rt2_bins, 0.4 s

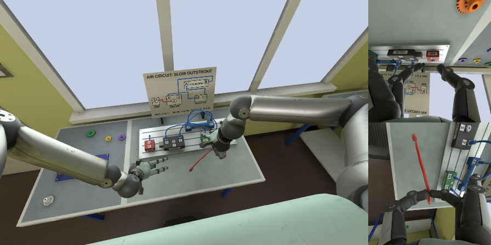R 436 -214 219, 21 5 -98, 95 20 22, 0, tips 0 -11 130, 23 87 141, 0 7 132, -23 82 143. L 458 120 137, 66 -12 -75, 17 99 0, 29, tips 0 24 145, 23 -102 129, 0 -22 146, -23 -102 129. Base. Camera 130 -14 846, 61 -11 -79, -18 -98 0

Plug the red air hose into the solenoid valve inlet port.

0 135 130 151 130 117 134 254 128 128 128 128 128 128 128 128 128 128 128 128 128 128 128 128 128 128 196 128 128 128 128 128 128 128 128 128 128 128 128 128 128 128
